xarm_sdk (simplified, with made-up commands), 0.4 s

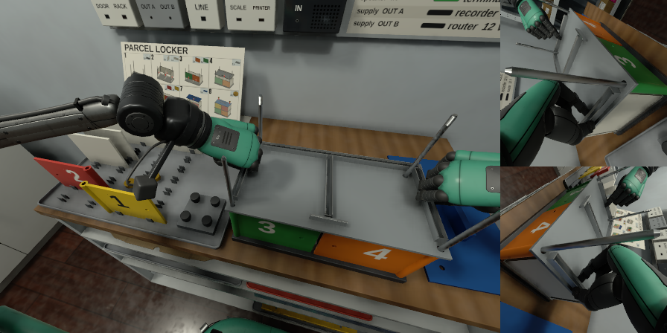R 417 -214 163, 49 1 -87, -1 100 0, 1, tips 18 34 124, 18 56 126, 6 45 63, -10 43 56, -22 42 51. L 415 118 162, 49 1 -87, -1 100 0, 1, tips 17 -34 124, 18 -56 126, 6 -45 63, -10 -43 56, -22 -42 51. Base. Head 15 40. Camera 143 23 478, 64 20 -74, 26 -96 -4
right.set_servo_cartesian([417.3, -214.0, 163.1, 179.7, 29.4, -179.8])
right.set_gripper_position(10)
right.move_thumb(17.7, 34.4, 124.2)
right.move_index(18.0, 56.1, 125.9)
right.move_middle(6.3, 44.9, 62.9)
right.move_ring(-10.2, 43.3, 55.6)
right.move_little(-21.9, 41.8, 50.8)
left.set_servo_cartesian([414.9, 118.4, 162.3, 179.7, 29.3, -179.5])
left.set_gripper_position(11)
left.move_thumb(17.4, -33.9, 124.0)
left.move_index(17.8, -55.6, 125.9)
left.move_middle(6.1, -44.7, 63.0)
left.move_ring(-9.9, -42.5, 55.9)
left.move_little(-22.1, -41.7, 50.6)
base.move(0.0, 0.0, 0.0)
head.move(15.4, 40.0)

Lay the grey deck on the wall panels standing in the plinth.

right.set_servo_cartesian([417.3, -214.0, 163.1, 179.6, 29.5, -179.9])
right.set_gripper_position(54)
right.move_thumb(17.3, 30.5, 124.5)
right.move_index(17.7, 60.0, 126.2)
right.move_middle(6.2, 45.0, 62.9)
right.move_ring(-10.4, 43.6, 55.4)
right.move_little(-21.5, 41.8, 50.8)
left.set_servo_cartesian([415.0, 118.4, 162.0, 179.6, 29.3, -179.6])
left.set_gripper_position(49)
left.move_thumb(17.9, -31.7, 124.2)
left.move_index(17.8, -58.3, 126.0)
left.move_middle(6.1, -44.8, 63.0)
left.move_ring(-9.9, -42.7, 55.8)
left.move_little(-21.5, -40.9, 51.2)
base.move(0.1, -0.1, 0.0)
